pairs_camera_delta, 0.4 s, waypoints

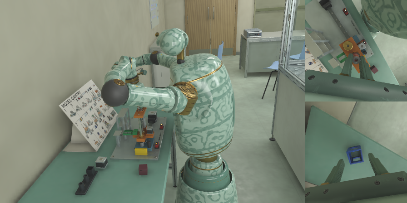R -231 -46 1883, 7 92 38, 83 -26 49, 64. L -62 16 1218, 24 84 48, 59 27 -76, 18. Base. Camera 704, -8 -92 -37

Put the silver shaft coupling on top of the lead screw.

R: position x=+0 y=+0 z=+0 | L: position x=+0 y=+6 z=+3 grip=-8 | base forward=+0 left=+0 turn_left=+0.0
